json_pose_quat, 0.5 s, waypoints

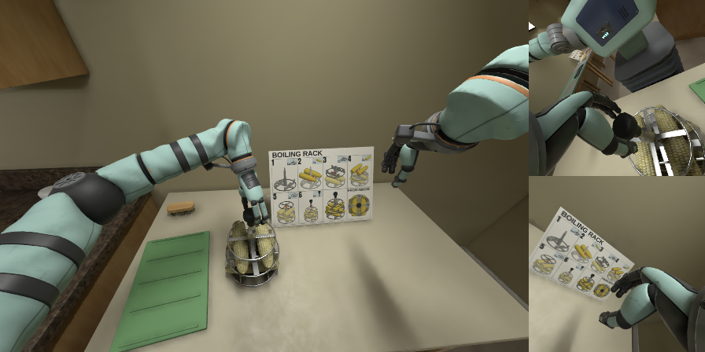R 394 -303 1228, 0 0 -100, 94 -34 0, 36, tips 13 15 105, 20 63 105, 5 64 105. L 431 -5 1092, 0 1 -100, 86 50 1, 52, tips 13 -7 105, 20 -71 105, 5 -72 105. Base. Camera 119 -9 1446, 80 -7 -60, -8 -100 1
{"right": {"position": [0.394, -0.303, 1.228], "rotation": [0.000, -0.818, -0.576, -0.002], "gripper": 0.036, "thumb": [0.013, 0.015, 0.105], "index": [0.020, 0.063, 0.105], "middle": [0.005, 0.064, 0.105]}, "left": {"position": [0.431, -0.005, 1.092], "rotation": [0.004, -0.498, -0.867, -0.005], "gripper": 0.052, "thumb": [0.013, -0.007, 0.105], "index": [0.020, -0.071, 0.105], "middle": [0.005, -0.072, 0.105]}, "base": [0.000, 0.000, 0.000]}

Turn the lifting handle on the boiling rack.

{"right": {"rotation": [0.000, -0.815, -0.579, -0.001], "middle": [0.005, 0.063, 0.105]}, "left": {"position": [0.431, -0.007, 1.092], "rotation": [0.002, 0.050, -0.999, -0.004], "gripper": 0.053, "thumb": [0.013, -0.006, 0.105], "index": [0.020, -0.072, 0.105]}}
